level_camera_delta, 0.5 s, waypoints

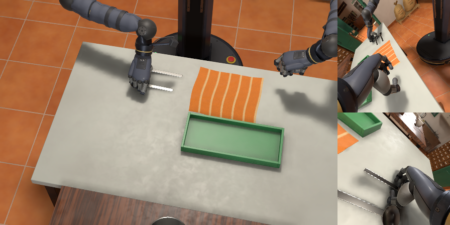R -97 1620 1158, 0 100 -1, -21 -1 -98, 16, tips 17 26 107, 17 69 108, 6 43 74, -10 40 66, -21 39 60. L 407 1540 1163, -3 100 1, 97 3 -23, 16, tips 17 -25 106, 17 -69 108, 6 -43 74, -10 -40 66, -22 -39 59. Base. Camera 1616, -1 84 54, 100 1 0

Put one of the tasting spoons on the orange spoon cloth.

R500502500500500500491t500505500i500492500m500500500r500500500l500500500 L500500500500500500499t500500500i499500500m500500500r500500500l500500500 B500500500
